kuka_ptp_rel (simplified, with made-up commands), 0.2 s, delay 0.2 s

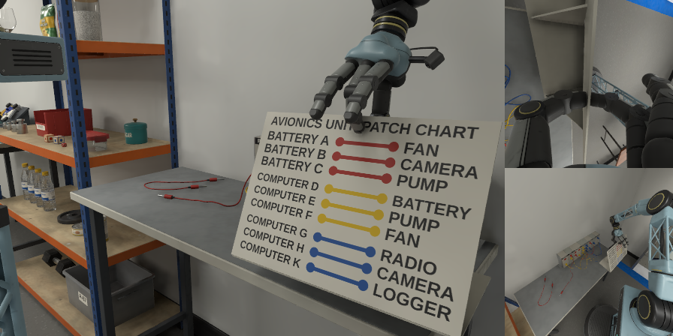R joints 82 55 22 82 142 -73 -21, 231 -672 309, -43 19 -88, -81 35 47, 0, tips 0 -13 157, 30 94 176, 0 7 160, -30 95 176. Torso joints 791. Base. Camera -469 -713 412, 92 31 -24, 32 -95 -1

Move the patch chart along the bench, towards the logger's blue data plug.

PTP_REL {A1 -1.02, A2 3.63, A3 -0.41, A4 -4.62, A5 -0.44, A6 -1.14, A7 -0.51}
